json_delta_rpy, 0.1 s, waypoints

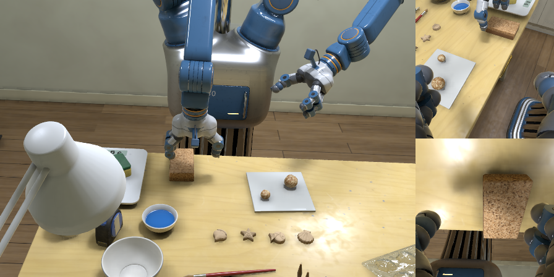R 546 -81 84, -12 0 -99, -1 -100 0, 89, tips 0 -56 116, 15 55 117, -15 55 117. L 429 174 183, 43 -73 -53, -86 -50 0, 100, tips 0 62 116, 15 -60 117, -15 -60 117. Camera 1486 -80 754, -83 3 -56, 0 100 5

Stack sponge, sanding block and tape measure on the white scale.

{"right": {"position": {"x": 0.4, "y": -12.7, "z": -1.1}, "rotation": {"roll": -0.1, "pitch": -0.1, "yaw": -3.3}, "grip": 0.78, "thumb": {"thumb_x": 0.0, "thumb_y": -0.1, "thumb_z": -0.4}, "index": {"index_x": 0.0, "index_y": 0.1, "index_z": -0.1}, "middle": {"middle_x": 0.0, "middle_y": 0.1, "middle_z": -0.1}}, "left": {"position": {"x": 0.5, "y": 0.3, "z": -0.8}, "thumb": {"thumb_x": 0.0, "thumb_y": 0.3, "thumb_z": -0.1}, "index": {"index_x": 0.0, "index_y": -0.1, "index_z": -0.2}, "middle": {"middle_x": 0.0, "middle_y": -0.1, "middle_z": -0.2}}}
